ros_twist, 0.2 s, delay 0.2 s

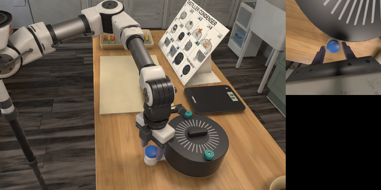R 670 -179 55, 0 0 -100, 57 -82 0, 54. Base. Camera 560 -615 632, 12 77 -63, 99 -12 5

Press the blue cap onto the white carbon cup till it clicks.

twist: {linear: {x: -0.040, y: -0.001, z: 0.204}, angular: {x: 0.00, y: 0.00, z: 0.00}}
gripper: {position: 0.080}
cmd_vel: {linear: {x: 0.000, y: 0.000}, angular: {z: 0.00}}
